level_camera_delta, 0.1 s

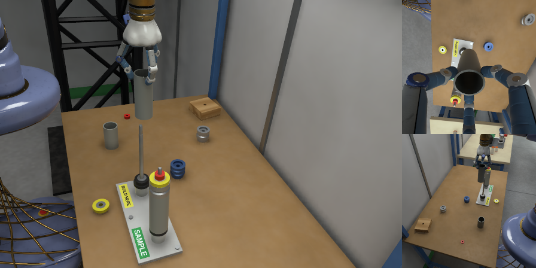R -116 403 810, 0 100 1, 100 0 5, 43, tips 0 -30 146, 26 15 146, -25 15 146. Base. Camera 791, 5 58 81, 100 -9 0

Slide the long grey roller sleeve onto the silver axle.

R500484461499501499485t500517494i480487491m520489491 B500500500
